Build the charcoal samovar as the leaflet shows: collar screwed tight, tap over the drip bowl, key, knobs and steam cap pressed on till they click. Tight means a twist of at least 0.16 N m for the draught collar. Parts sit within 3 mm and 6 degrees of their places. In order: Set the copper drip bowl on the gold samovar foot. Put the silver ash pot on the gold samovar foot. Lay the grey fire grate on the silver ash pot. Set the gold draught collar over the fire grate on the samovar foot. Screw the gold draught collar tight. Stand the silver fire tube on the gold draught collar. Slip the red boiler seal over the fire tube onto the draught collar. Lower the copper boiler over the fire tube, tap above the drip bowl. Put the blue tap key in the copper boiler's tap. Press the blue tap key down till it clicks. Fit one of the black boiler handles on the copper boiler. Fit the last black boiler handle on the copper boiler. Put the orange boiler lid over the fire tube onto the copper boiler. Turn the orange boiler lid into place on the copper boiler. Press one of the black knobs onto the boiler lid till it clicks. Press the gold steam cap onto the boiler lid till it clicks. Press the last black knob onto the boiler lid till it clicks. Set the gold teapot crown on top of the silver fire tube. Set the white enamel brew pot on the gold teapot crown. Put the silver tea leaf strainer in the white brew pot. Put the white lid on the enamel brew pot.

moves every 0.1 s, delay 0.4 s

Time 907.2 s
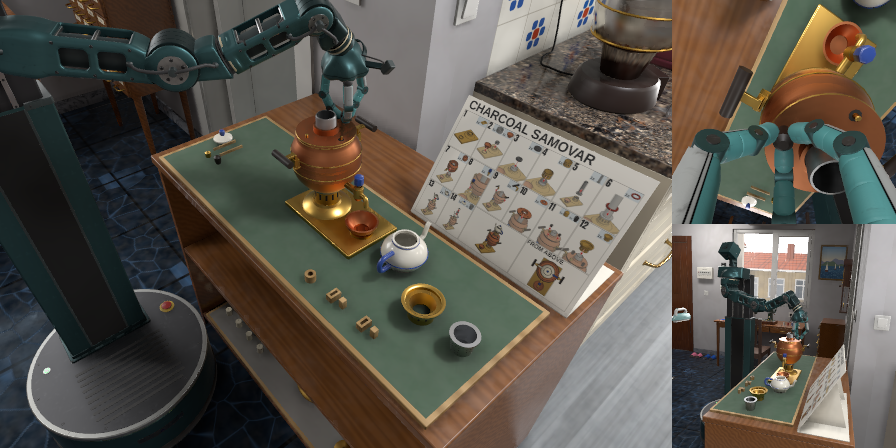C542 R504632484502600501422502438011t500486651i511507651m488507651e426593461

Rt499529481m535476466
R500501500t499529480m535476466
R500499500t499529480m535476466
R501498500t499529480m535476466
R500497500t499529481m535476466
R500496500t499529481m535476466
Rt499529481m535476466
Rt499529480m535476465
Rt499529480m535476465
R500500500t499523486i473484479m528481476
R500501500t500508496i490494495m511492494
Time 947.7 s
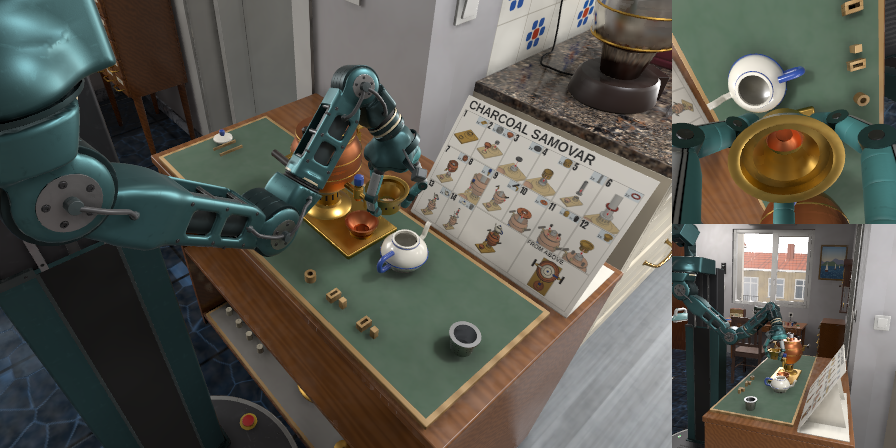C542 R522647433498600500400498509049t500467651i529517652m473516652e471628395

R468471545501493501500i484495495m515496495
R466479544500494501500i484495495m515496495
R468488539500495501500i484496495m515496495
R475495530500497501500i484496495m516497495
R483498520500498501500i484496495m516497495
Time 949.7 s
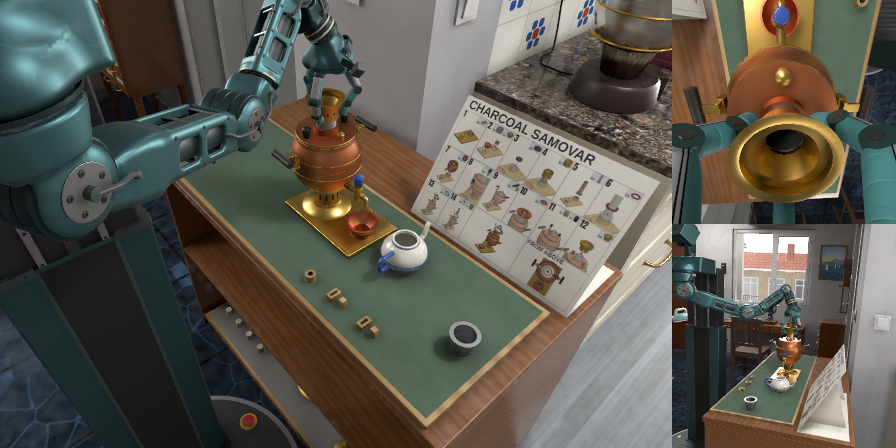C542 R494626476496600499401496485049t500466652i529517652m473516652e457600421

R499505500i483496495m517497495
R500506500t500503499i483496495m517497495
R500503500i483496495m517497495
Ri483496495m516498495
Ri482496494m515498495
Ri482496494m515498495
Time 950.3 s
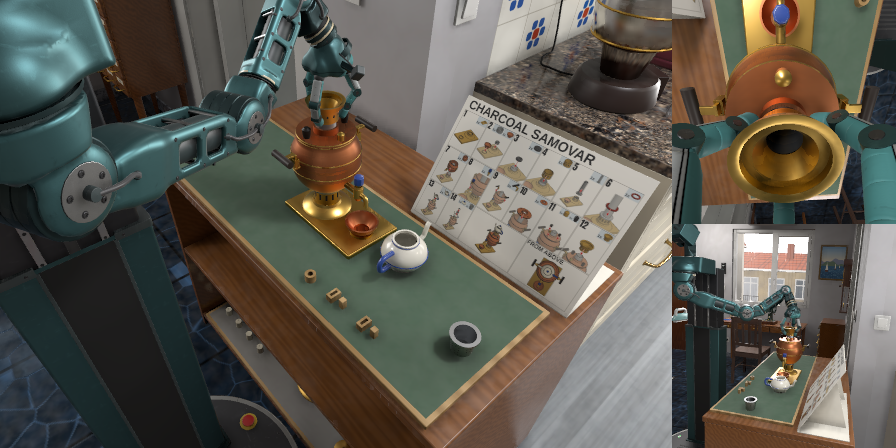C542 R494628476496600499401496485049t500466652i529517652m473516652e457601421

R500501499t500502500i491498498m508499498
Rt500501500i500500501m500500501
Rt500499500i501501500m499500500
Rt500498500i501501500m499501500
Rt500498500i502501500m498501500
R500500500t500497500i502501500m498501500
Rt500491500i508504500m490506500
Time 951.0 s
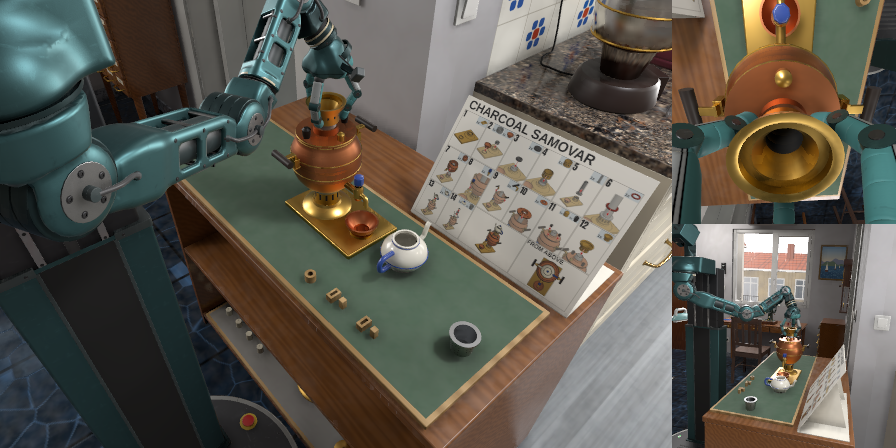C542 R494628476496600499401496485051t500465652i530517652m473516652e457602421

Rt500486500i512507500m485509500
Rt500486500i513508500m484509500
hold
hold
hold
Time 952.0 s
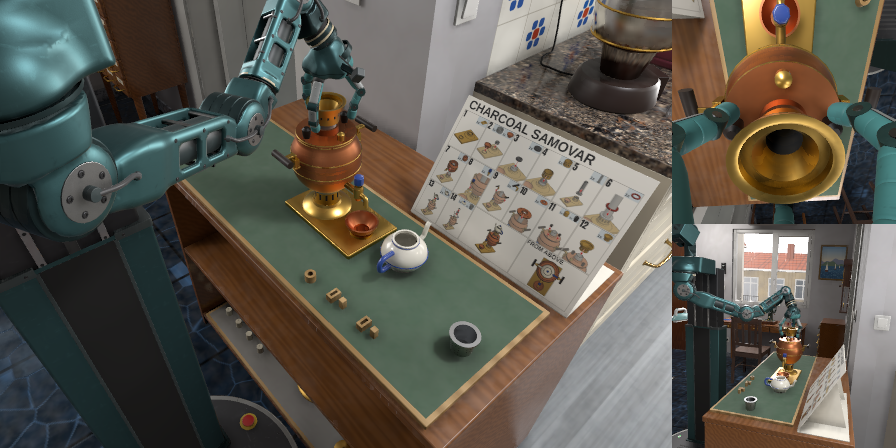C542 R494628476496600499401496485090t500446652i546526652m454527652e457602421

Rt500500501
hold
R500500500
hold
R505498499501504500500t500495500i505503501m495503501
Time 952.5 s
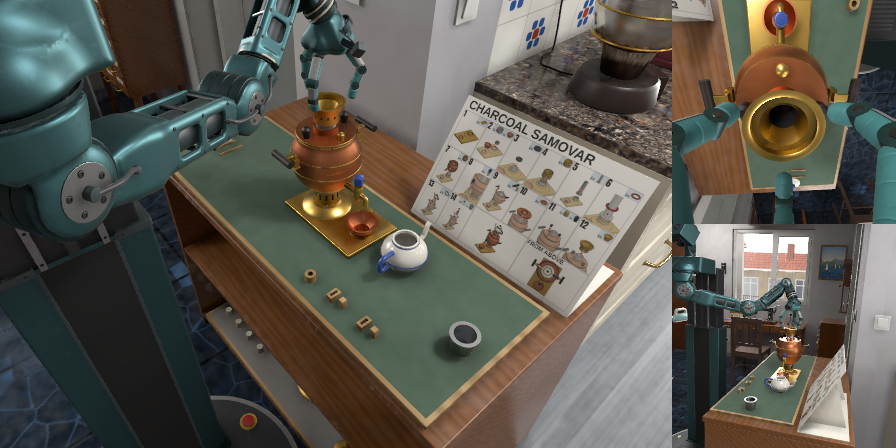C542 R494616477496600499401496485090t500446652i546527652m454527652e458594423

R516496498502511500500t500489500i510506501m490506501
R530499493502519501500i509505500m491505500
R542507487501526500500
R545518479499529499500
R540530471498527499500
R532539466498522499500
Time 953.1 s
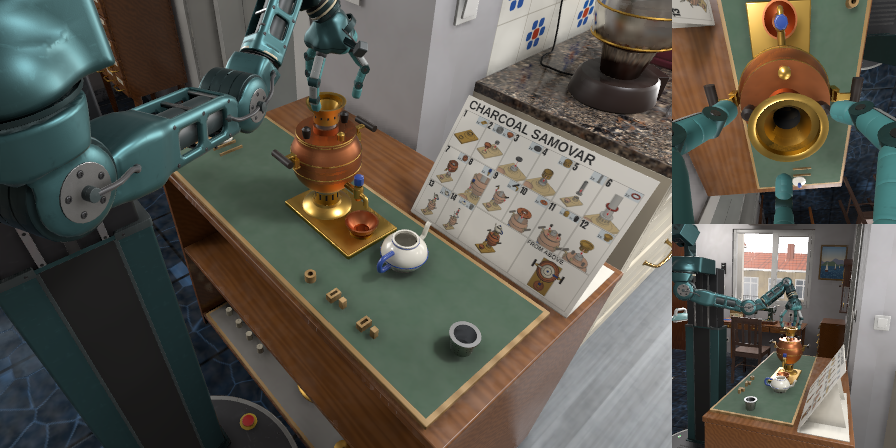C542 R497615476496600500400496492100t500442653i550529653m449529653e460592423

R526543463498519498500
R522545462498518498500
R521546461499517499500
R521547461499516499500
R520547461499516499500
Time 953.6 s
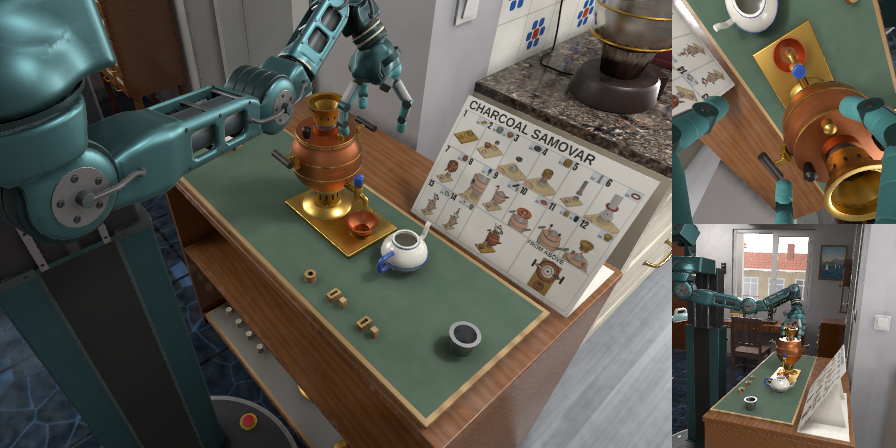C542 R518627464497600501408496539112t500435653i556532652m444532652e471592417

R519544463500516499500
R517539467500514499500
R513530475500511499500
R508521483500507500500
R505512490500504500500
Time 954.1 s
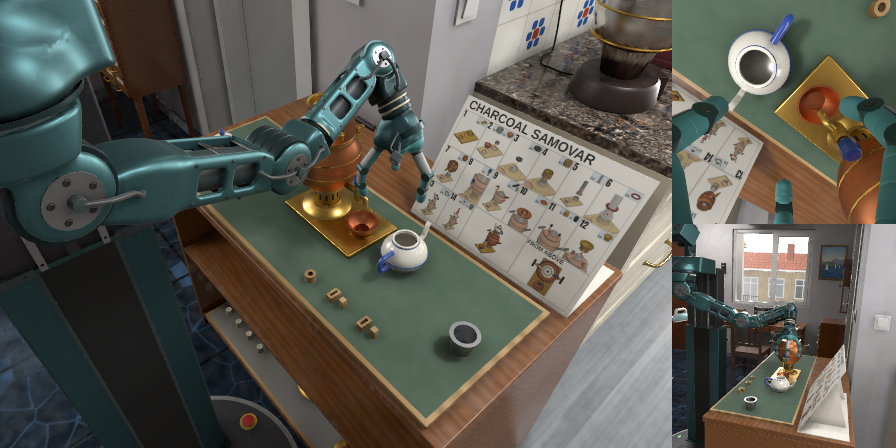C542 R529652443499600500425499566112t500435653i556532652m444532652e476611405

hold
hold
hold
R499511500499501500500
R500522499
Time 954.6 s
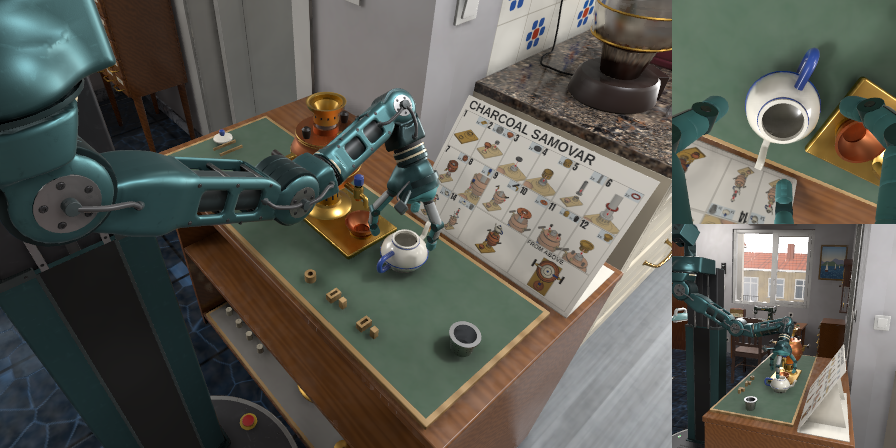C542 R536667431500600500438499578112t500435653i556532652m444532652e479618398

R500530499
R500532500
R500527500
R500517500
R500508500
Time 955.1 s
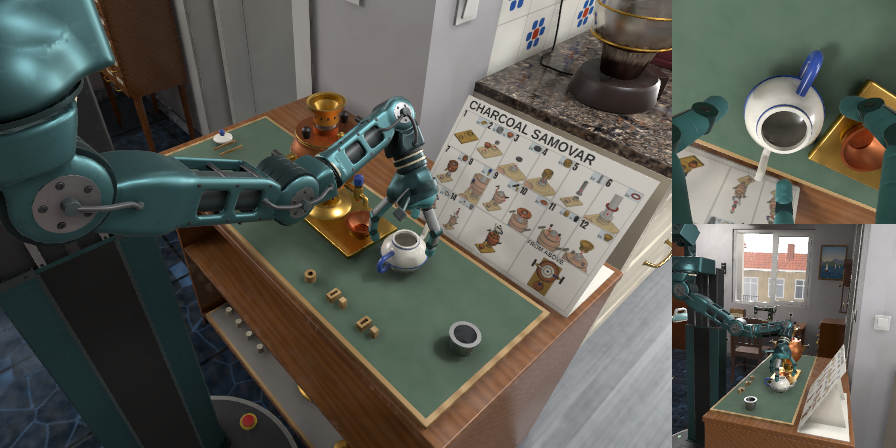C542 R536672431500600499439500579112t500435653i556532652m444532652e478618398

hold
hold
hold
Rt500504500i498499500m503498500
Rt500507500i496497500m505497500
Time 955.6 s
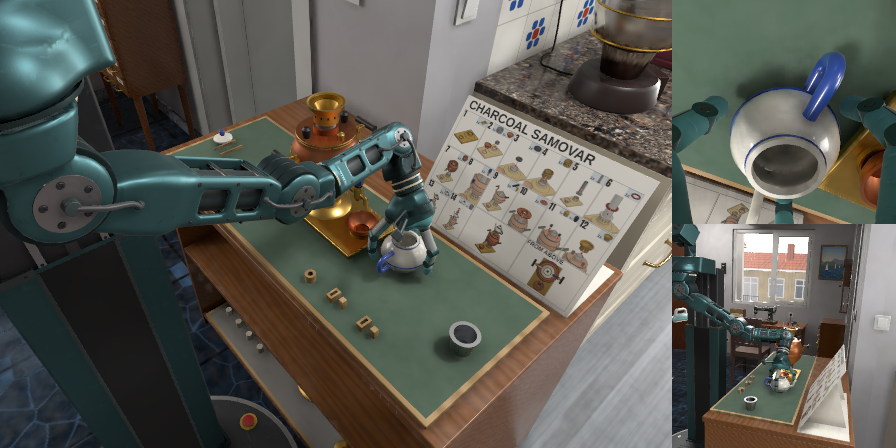C542 R536683431500600499439500579112t500435653i556532652m444532652e479617398

Rt500506500
Rt500503500i495497500m505497500
Ri495497500m505497500
Rm505497500
Rt500502500i496497500m505497500
Rt500503500i499500500m500500501
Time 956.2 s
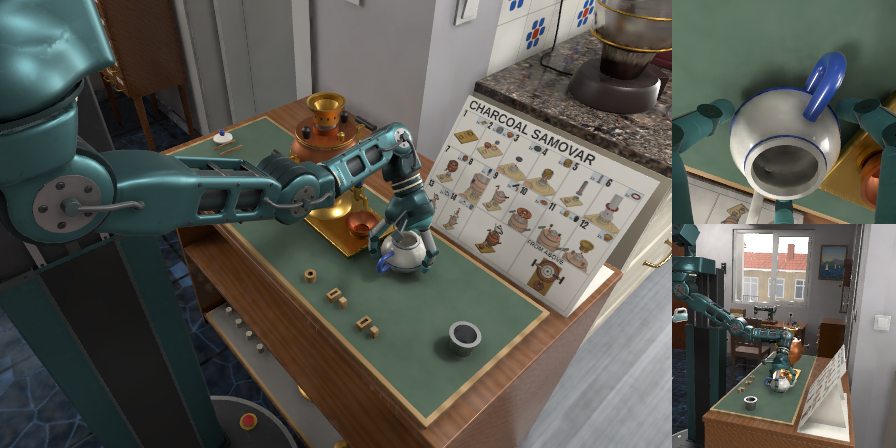C542 R536683431500600499439500579102t500442653i552530652m448530652e479617398

Rt500504500m499500500
hold
Rt500499500
Rt500507499i488493499m511494499
R500498500t500516498i477487497m523487497
R500492500t500524496i469482493m530482493
R500485500
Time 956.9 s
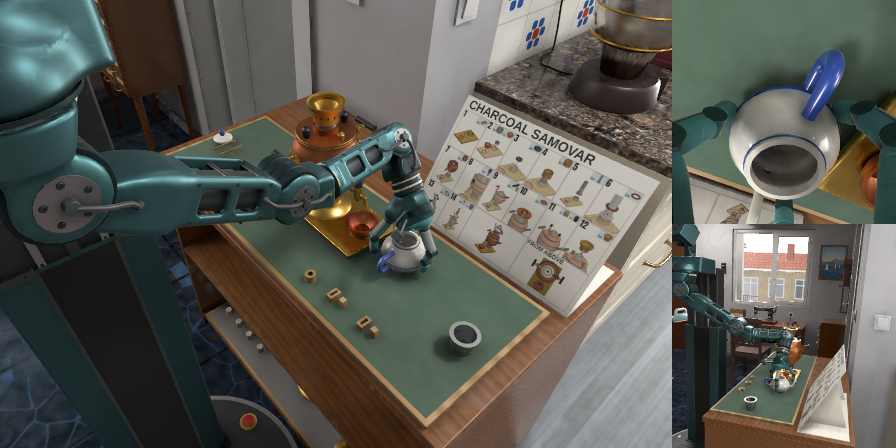C542 R536683431500600499439500579096t500445653i549528652m451529652e479617398

R500483500
R500485500m528484494
R500490500
R500496500
hold
hold
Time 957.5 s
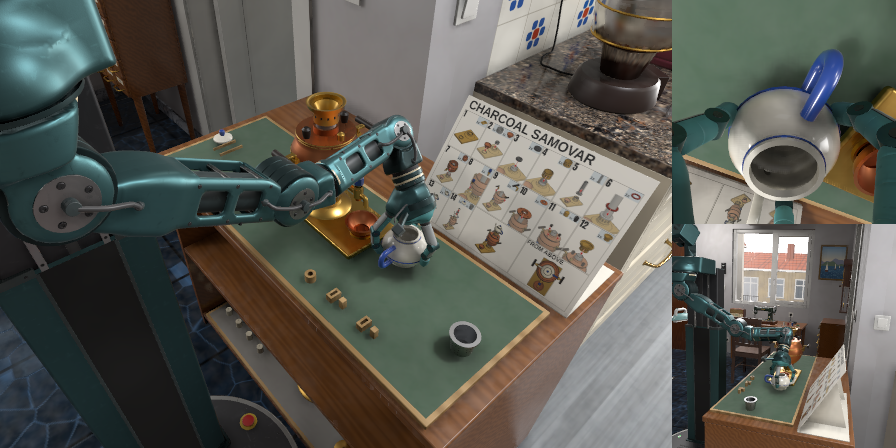C542 R536679431500600500439500579090t500447652i546527652m454527652e478618398

R503497500501508499500
R506494501502517498500
R510491502505525495500
R512491504509532493500
R512493505512536493500
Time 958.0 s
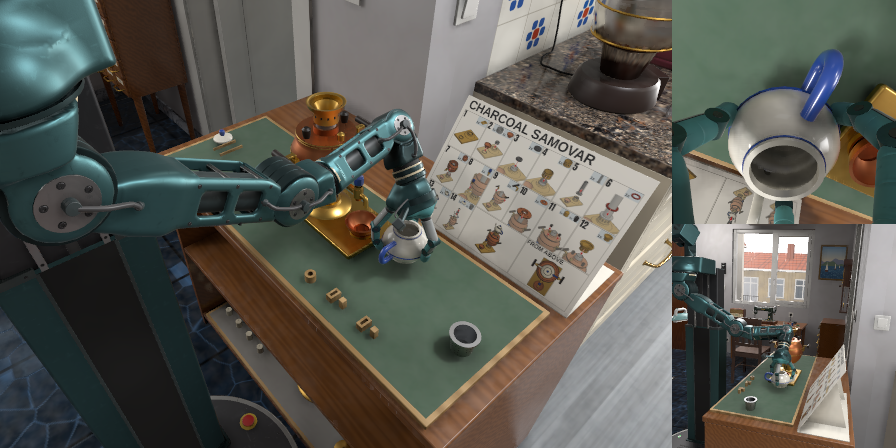C542 R536677431500600500440500580090t500447652i546527652m454527652e478618398

R510495507514538493500
R509497509516539495500
R507498511517539497500
R505498511517539499500
R503498512516538502500
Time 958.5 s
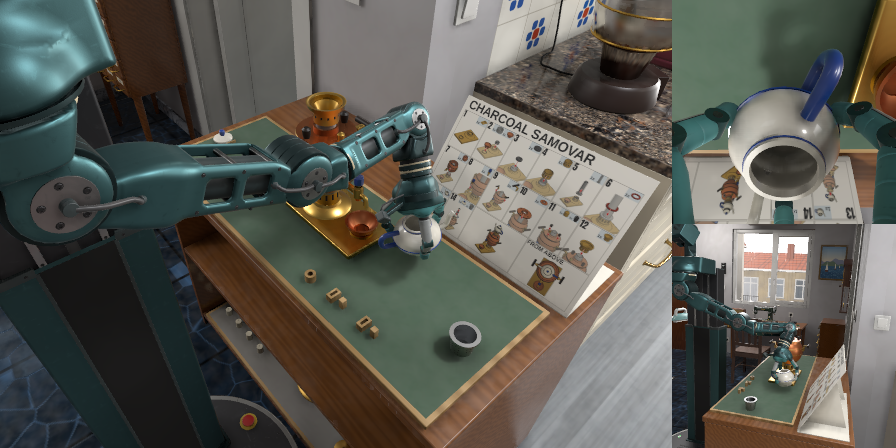C542 R542673433513598511490490599090t500447652i546527652m454527652e484609399

R501496513516538505500
R499492514516538507500
R495488515514539509500
R492484516511539512500
R489477516509538514500
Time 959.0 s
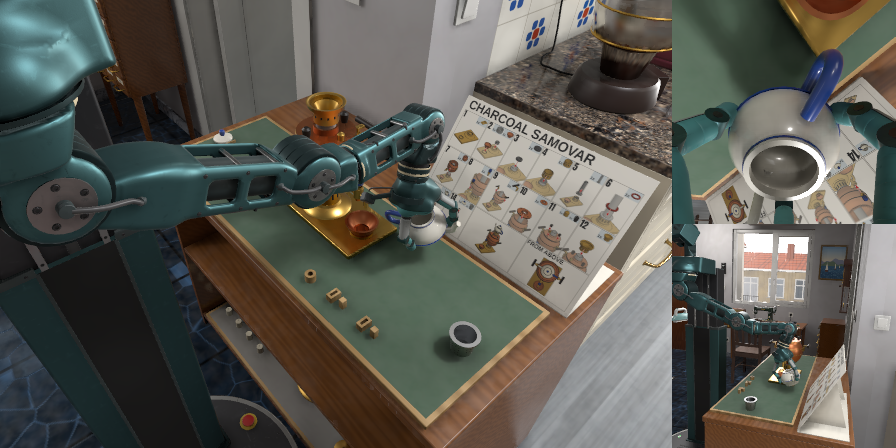C542 R545672440529592524556463574090t500447652i546527652m454527652e487608397

R486471516507538516500
R483466516503537517500
R482460516501536517500
R481455516499533515500
R481452515497529513500
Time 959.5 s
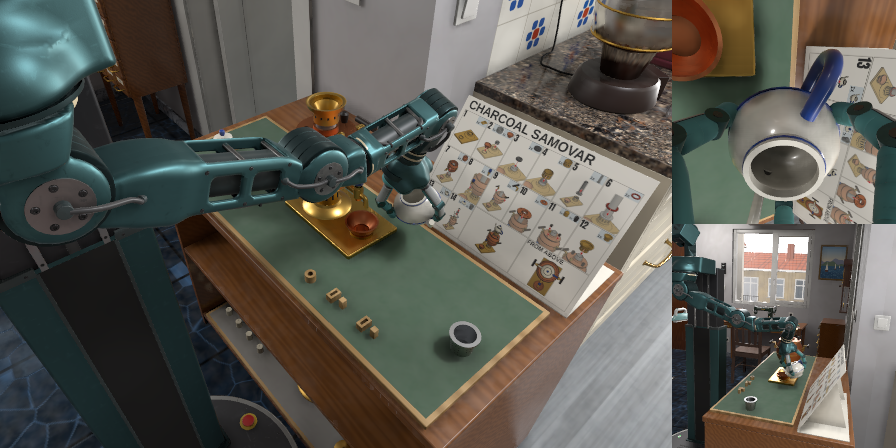C542 R541664448528593522595469509090t500447652i546527652m454527652e489604396

R481449514497524511500
R481448513497520510500
R480448514497517508500i472482493m528483494
R477449515497516506500i472482493m528483494
R471454517498515505500i472482493m528483494
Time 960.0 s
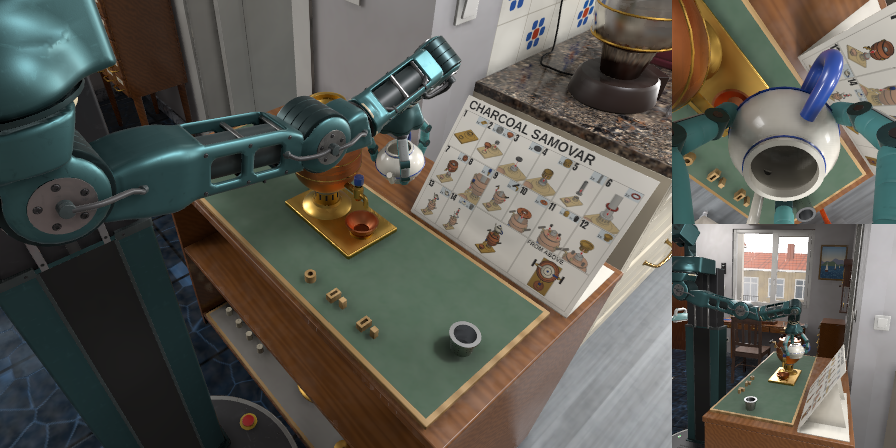C542 R531641456511599508587494451090t500447652i546527652m454527652e490594400

R465459520498514504500i472482493m528483494
R459468522499513502500i472482493m528483494
R455478522499512501500i472482493m528483494
R457489519499510500500i472482493m528483494
R464495516499508499500i472482493m528483494
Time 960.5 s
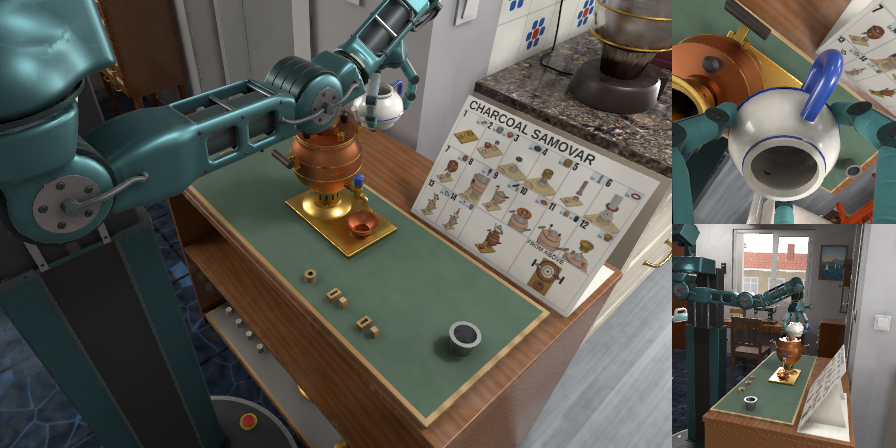C542 R518615465500600502568501427090t500447652i546527652m454527652e487582406

R475500511500505499500i472482493m528482494
R484500507500503500500i472482493m527482494
Ri472482493m527482494
R498499500i472482493m527482494
Ri472482493m527482494
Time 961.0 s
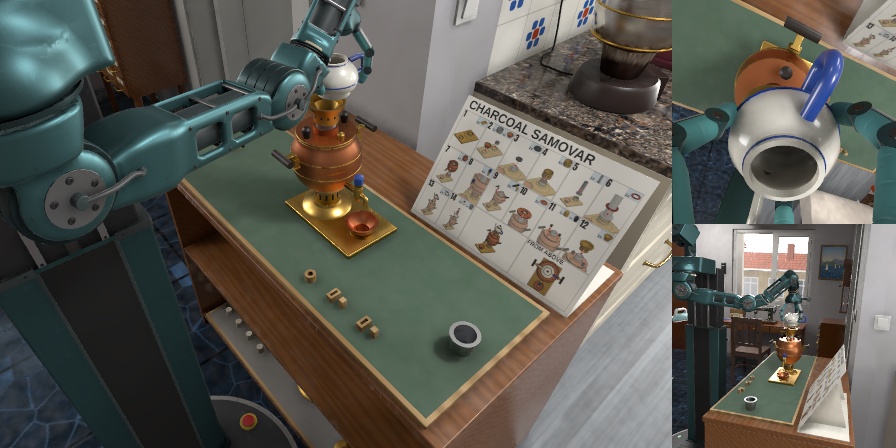C542 R496606475500600500553500415090t500447652i546527652m454527652e476586415

Ri472482493m527482494
R499500500i472482493m527482494
R497502498i472482493m527482494
R496503496i472482493m527482494
R497505497i472482493m527482494
R498506499i472482493m527482494
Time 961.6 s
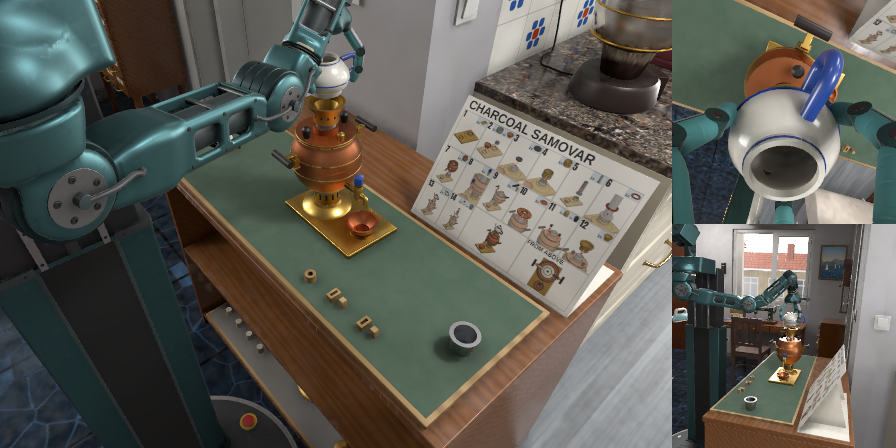C542 R494607476500600500552500414090t500447652i546527652m454527652e473588417

Ri472482493m527482494
Ri472482493m527482494
R500500500i472482493m527482494
Ri472482493m527482494
Ri472482493m527482494
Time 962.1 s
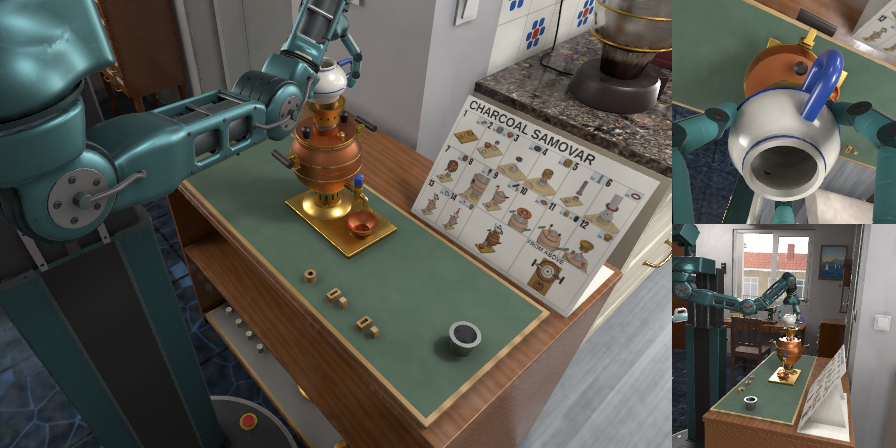C542 R492609475500600500552500414090t500447652i546527652m454527652e473591416

Rt500522497i472481493m527482494
R500502499i472481493m527482494
R500507499i472481493m527482494
R500510499i472481493m527482494
R500511499i473481493m527482494
R500508500i473481493m527482494
Ri472481493m526482494
R500502500i473481493m525483494
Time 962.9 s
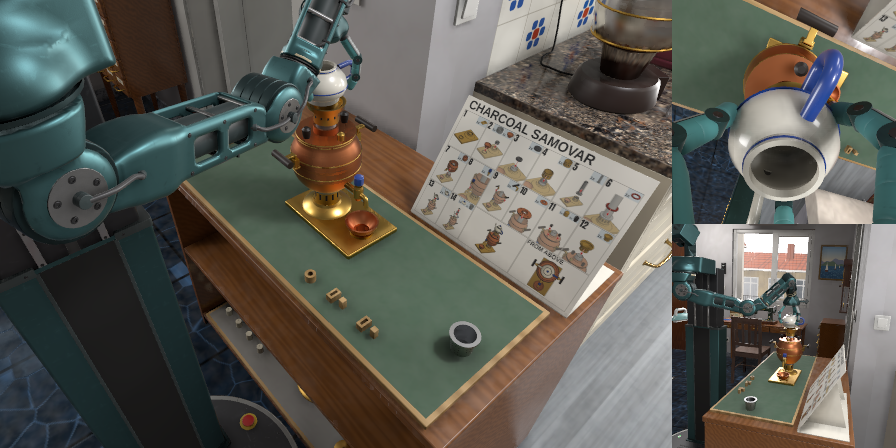C542 R492611475500600500552500415090t500447652i546527652m454527652e472593416

Ri473481493m525483494
Ri473481493m525483494
R500499499i473481493m525483494
R500494499i473481493m525483494
R500491500i473481493m525483494
Ri473481493m525483494
Ri473481493m525483494
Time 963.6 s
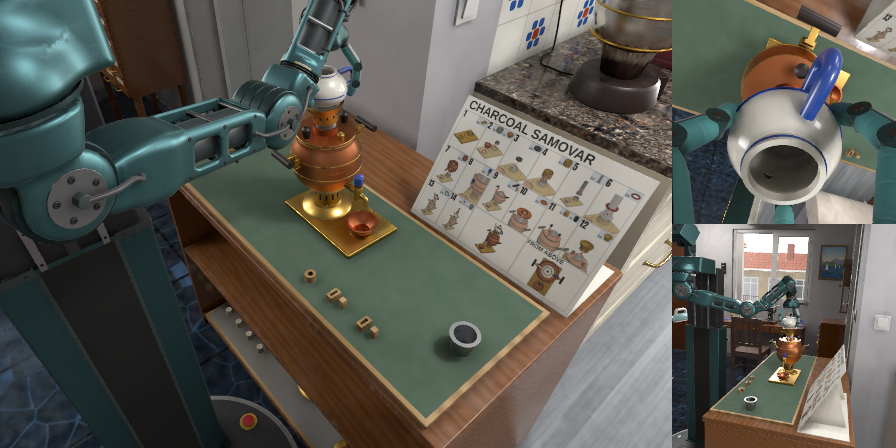C542 R493614475500600500552500414088t500447652i546526652m455526652e472595415

Ri473481493m525483494
Ri474481493m525482494
R499501500502500500500i474481493m525482494
R498504500504501500500i474480493m525482494
R497506499504501500500i474480493m525482494
R498507499i474480493m525482494
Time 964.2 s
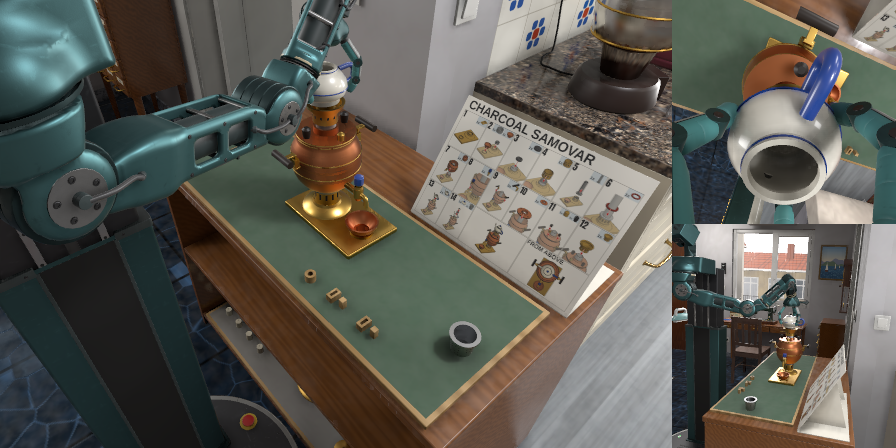C542 R493612475500600500552500414088t500447652i546526652m455526652e473593416

R500507499i474480493m525482494
Ri474480493m525482494
Ri474480493m524482494
R500503501500500500500i475480494m525482494
Ri475480494m524482494
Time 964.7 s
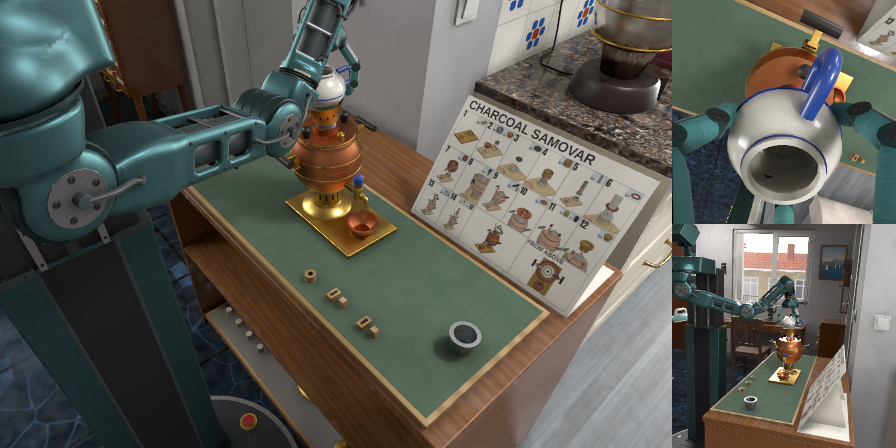C542 R492614475500600505551504414088t500447652i546526652m455526652e472598414

R500501500i475480494m524482494
R500496500i475480494m524482494
R500494500i475480494m524482494
Ri475480494m524482494
Ri475480494m524482494
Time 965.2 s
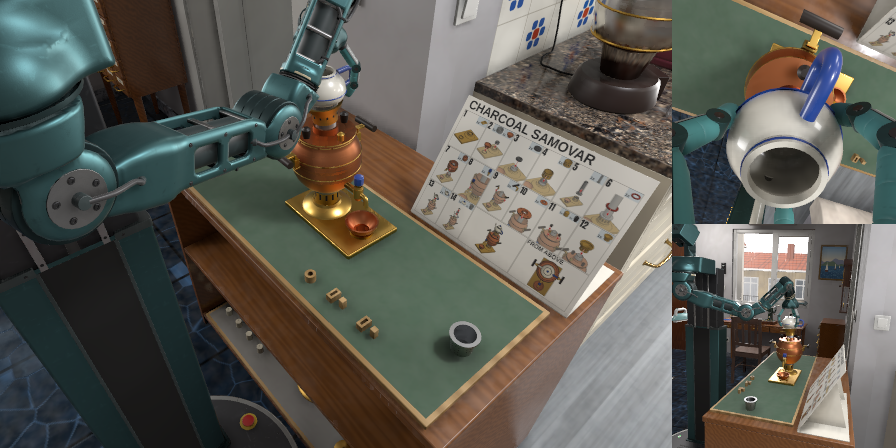C542 R492614475500600505551504414087t500448652i545526652m456526652e472598414

Ri475480494m524482494
Ri475480494m524482494
R499502501500501500500i475480494m524482494
R499508501499502499500i475479494m524482494
R499509501i475479494m524482494
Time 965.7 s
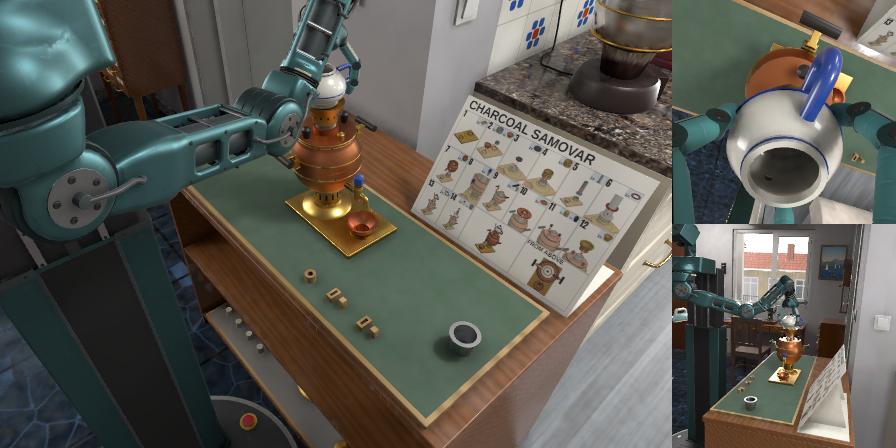C542 R492613475500600505551504414087t500448652i545526652m455526652e472597415

R500506500i475479493m524482494
Ri475480493m524483494
Ri475480493m523483494
Ri475480494m523483495
R499501500i475480494m523483495
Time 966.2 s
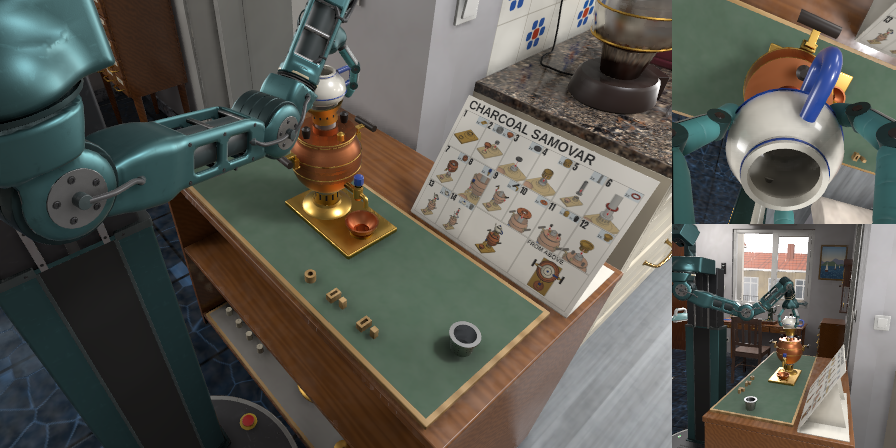C542 R492615476501600504549503413086t500449652i545526652m456525652e472598415

R499497500501501499500i475480494m523483495
R500495500i475479493m524483494
R502495501i476480493m524483494
R503496500500501500500i476480493m524483494
R504498500i476480493m524483494
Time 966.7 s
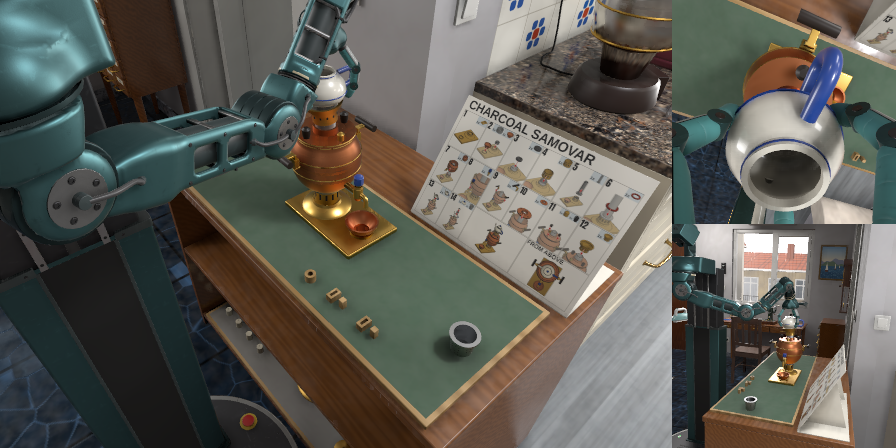C542 R492615476501600504549503413086t500449652i545526652m456525652e472598415

R503501500i476479493m524483494
R501503500i476479493m524483494
R500505500i476479493m524483494
R500504500i476479493m524483494
R500503500i476479493m524483494
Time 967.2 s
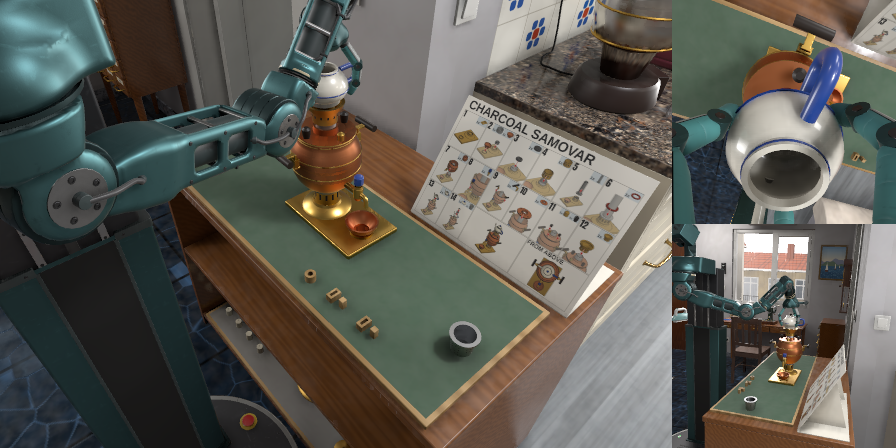C542 R493613476502600505548503412086t500449652i545526652m456525652e472598415

R500503500i476479493m524483494
Ri476479493m524483494
Ri476479494m523483495
Rt500520497i476479494m523483495
Ri476479494m523483495
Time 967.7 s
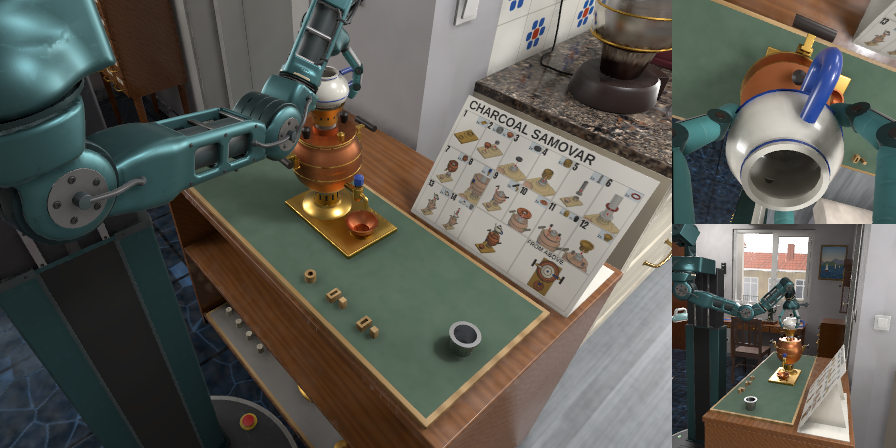C542 R493616476502600505548503412086t500449652i545526652m456525652e472599414

Ri476479494m523483495
R500501499t500510499i487489498m512491498
Rt500499500i500500501m501500500
Ri501500500m499500500
Rt500499500i501501500m499501500
R500500500t500499500i501501500m498501500
Rt500498500i502501500m498501500
Rt500492500i507504500m493504500
Rt500490500i507504500m492505500
Rt500493500
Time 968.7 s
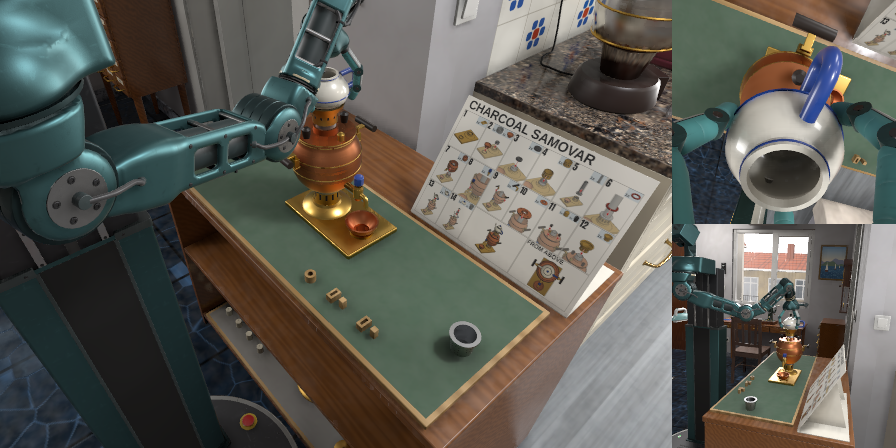C542 R493616476502600505548503412090t500446652i547527652m454526652e472599414

Rm497502500
hold
hold
hold
hold
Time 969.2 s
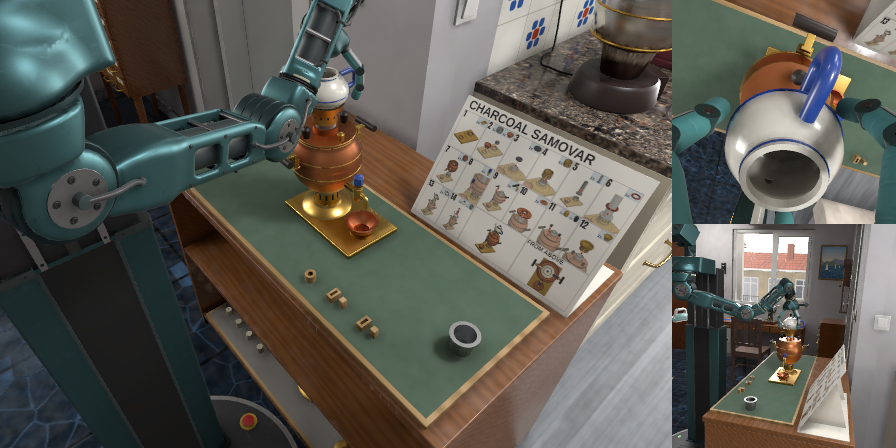C542 R493616476502600505548503412108t500437652i554531652m446531652e472599414

R500495500
R500487500
R500479500
R500473499
R499474499
R499481500
R500489500
R500495500
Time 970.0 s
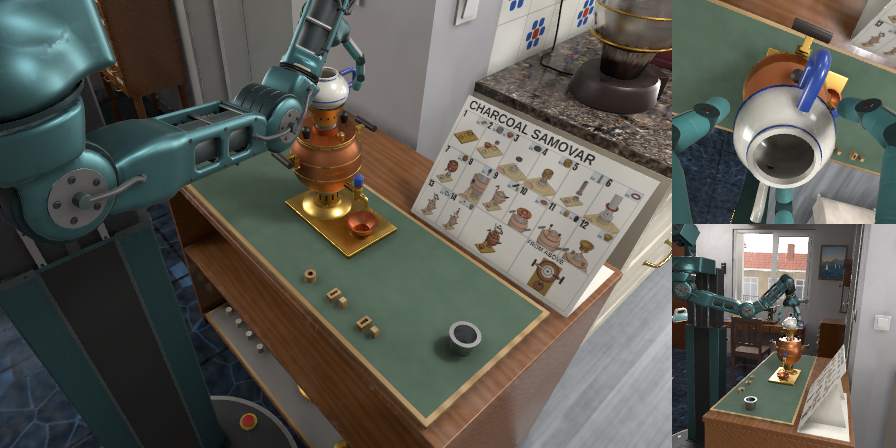C542 R493610476502600505548503412108t500437652i554531652m446531652e472596415

hold
hold
R509495494502504501500t500508500i495497500m506497500
R520491486504509502500t500514500i490494500m510494500
R533494475504514503500t500513500i489494500m511494500
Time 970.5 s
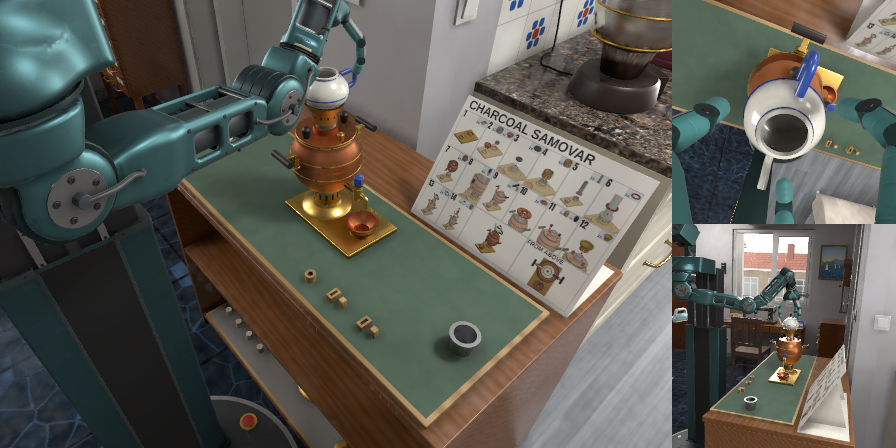C542 R493602476502600505548503412108t500437652i554531652m446531652e473589416

R542502466503518503500i489494500m511494500
R543513460501518503500i491495500m510494500
R539524459499517502500t500503500i496498500m504498500
R534533459498515501500t500504500i496498500m504498500
R530537459498513501500t500505500
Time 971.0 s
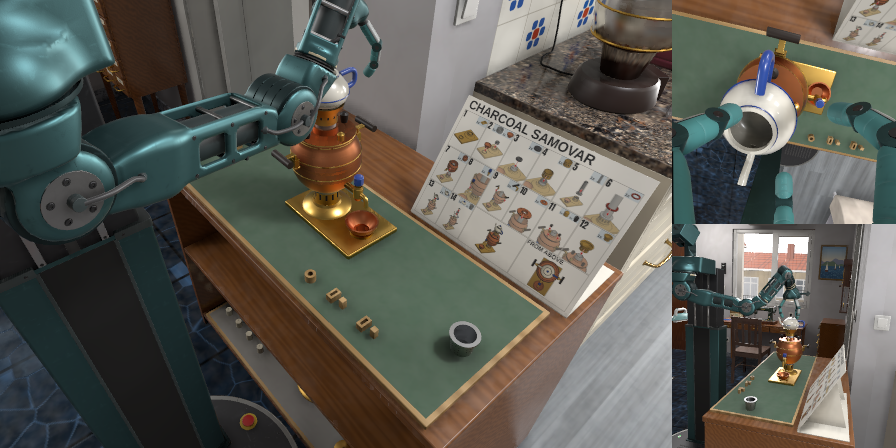C542 R503600469500600510534509406085t500450652i544526652m455526652e479591412

R527539457497511500500t500505500
R526539456497510500500t500508499i490494498m510494498
R524539455497509500500t500501500i499500500m501500500
R523538455497508500500
R522538454497508500500t500498501
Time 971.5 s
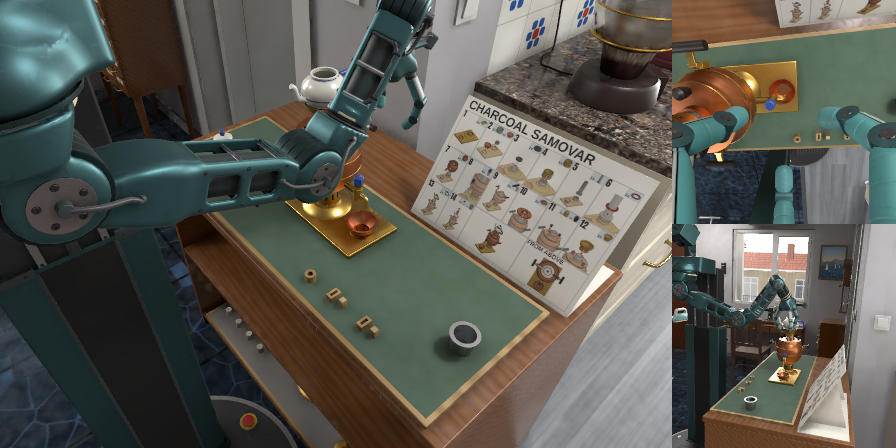C542 R523616446500600509505509401071t500455652i537522652m463522652e488605397

R522538453497508500500
R522538453498507500500
R522539453498507500500
R522539453499508500500
R522538453499508500500
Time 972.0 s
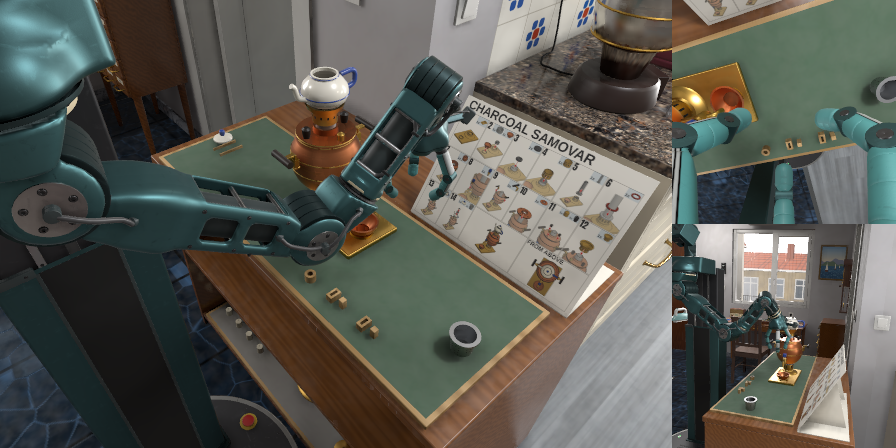C542 R535637422500600504489504401067t500458652i536521652m464521652e489621380

R521537453499507500500
R521537454499507500500
R519534458499507500500
R517529465499506499500
R512521475499504499500
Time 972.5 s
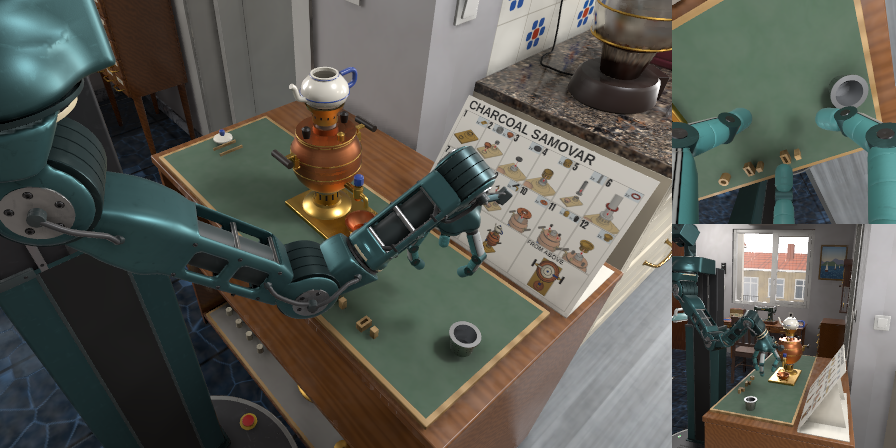C542 R547657396500600501475501403067t500458653i536521652m464521652e488631364

R507513484500502500500
R503505492500501500500
hold
R500500500
hold
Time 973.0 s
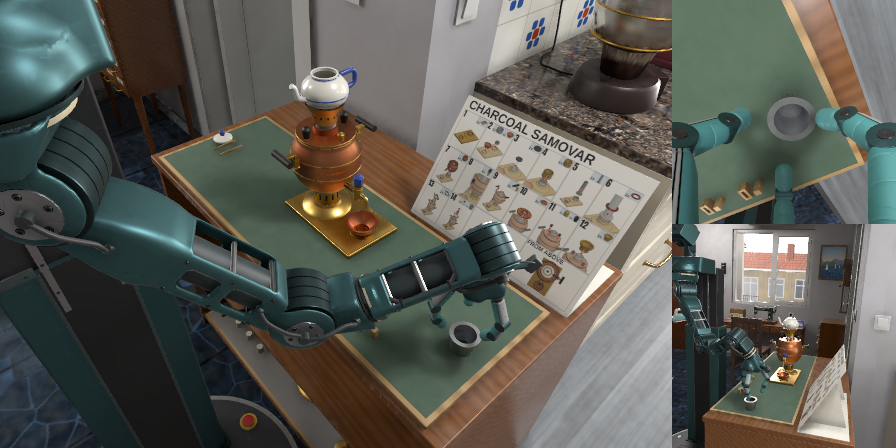C542 R556673378500600500465500406067t500458653i536521652m464521652e487634354

R500501500
R500508500
R500516500500500499500
R500517500
R500513501
R500507500
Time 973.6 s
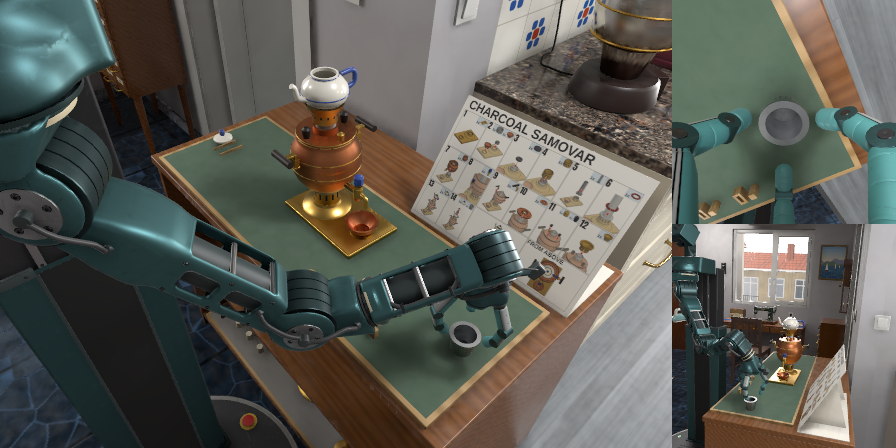C542 R556674376500600500465500406067t500458653i536521652m464521652e487634353

hold
hold
hold
Rt500506500i496498500m504498500
hold
